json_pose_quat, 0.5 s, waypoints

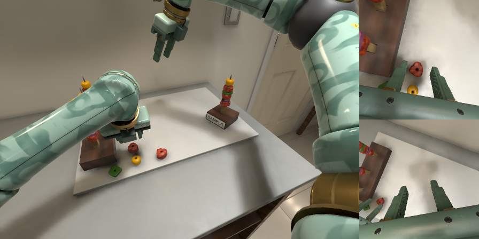R 645 -326 250, 40 15 -90, 34 -94 0, 44. L 539 -134 74, 42 -11 -90, -26 -97 0, 44. Base. Head -37 39. Camera 190 -52 402, 62 -47 -62, -61 -80 0
{"right": {"position": [0.645, -0.326, 0.250], "rotation": [0.039, -0.961, -0.167, -0.217], "gripper": 0.044}, "left": {"position": [0.539, -0.134, 0.074], "rotation": [0.028, 0.967, -0.129, 0.219], "gripper": 0.044}, "base": [0.000, 0.000, 0.000], "head": [-0.651, 0.673]}

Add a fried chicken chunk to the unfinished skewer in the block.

{"left": {"position": [0.538, -0.133, 0.030], "rotation": [0.029, 0.967, -0.129, 0.219]}}
